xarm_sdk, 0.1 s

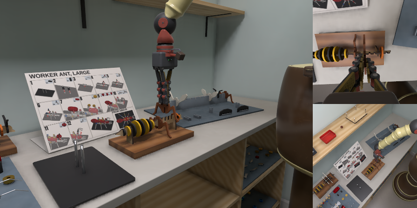R 358 497 159, -1 0 -100, 35 -94 0, 5. Base. Camera -431 849 338, 90 -36 -23, -37 -93 0
arm.set_servo_cartesian([358.1, 496.7, 159.4, -180.0, 0.5, 20.5])
arm.set_gripper_position(33)
base.move(0.0, 0.0, 0.0)

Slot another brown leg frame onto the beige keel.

arm.set_servo_cartesian([359.0, 497.1, 150.9, -179.9, 0.2, 20.5])
arm.set_gripper_position(0)
base.move(0.0, 0.1, 0.0)
